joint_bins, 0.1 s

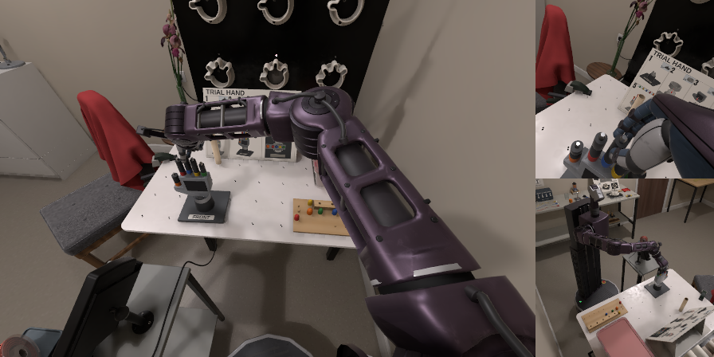R joints 101 5 -107 74 65 -58 99, 621 106 242, 8 31 -95, 98 -20 2, 10, tips 12 26 104, 20 49 105, 5 49 105, -8 36 47, -19 35 43. Torso joints 671. Base. Head -14 46. Camera 130 -20 613, 68 -16 -72, -24 -97 0

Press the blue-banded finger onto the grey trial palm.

126 128 127 127 126 129 129 0 128 129 128 128 128 128 128 127 128 128 128 128 128 128 128 128 128 128 128 128 128
